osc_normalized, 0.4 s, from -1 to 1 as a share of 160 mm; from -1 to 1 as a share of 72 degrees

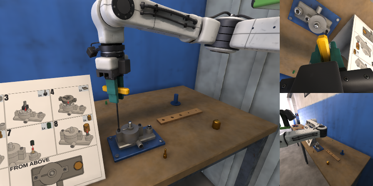R 747 313 198, 0 -1 -100, -75 66 0, 20. Base. Camera 356 364 364, 88 -29 -37, -31 -95 -2

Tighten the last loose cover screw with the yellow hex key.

[-0.001, 0.000, -0.011, -0.001, 0.000, 0.048, 1.00, 0.000, 0.000, 0.000]
